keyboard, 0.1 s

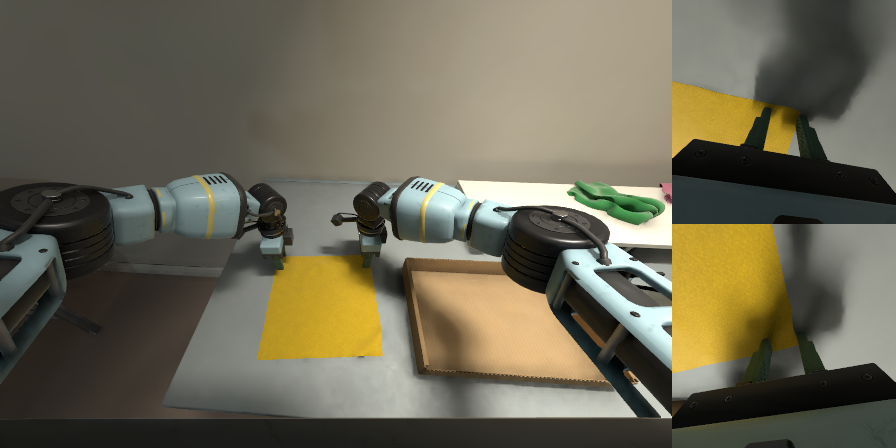R 85 558 410, 0 100 -2, -1 2 100, 36. L -158 558 403, 0 100 -3, -1 3 100, 36. Base. Head 0 46. Camera 572, 0 72 70, 100 0 0

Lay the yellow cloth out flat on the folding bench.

R> s1 x8 L> s1 x7
